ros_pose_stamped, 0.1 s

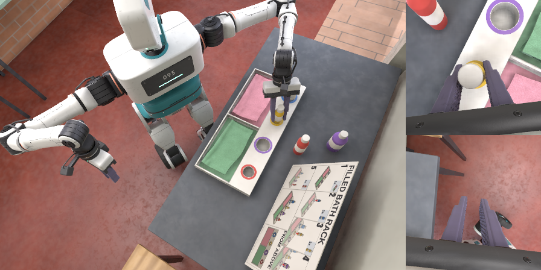R 339 -350 205, 16 -9 -98, -87 -48 -10, 22. L 425 313 75, 34 -18 -92, -46 -89 0, 35. Base. Camera 764 -125 1063, -40 13 -91, 51 85 -11
right_pose: {position: {x: 0.3393, y: -0.3504, z: 0.2046}, orientation: {x: -0.854, y: 0.512, z: -0.089, w: 0.003}}
right_gripper: {position: 0.0224}
left_pose: {position: {x: 0.4255, y: 0.3133, z: 0.0748}, orientation: {x: 0.953, y: -0.231, z: 0.191, w: 0.046}}
left_gripper: {position: 0.0350}
base: {forward: 0.0000, left: 0.0000, turn_left: 0.000}

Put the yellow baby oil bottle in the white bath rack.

right_pose: {position: {x: 0.3390, y: -0.3504, z: 0.2048}, orientation: {x: -0.854, y: 0.512, z: -0.089, w: 0.002}}
left_pose: {position: {x: 0.4257, y: 0.3142, z: 0.0698}, orientation: {x: 0.953, y: -0.231, z: 0.191, w: 0.045}}
left_gripper: {position: 0.0249}
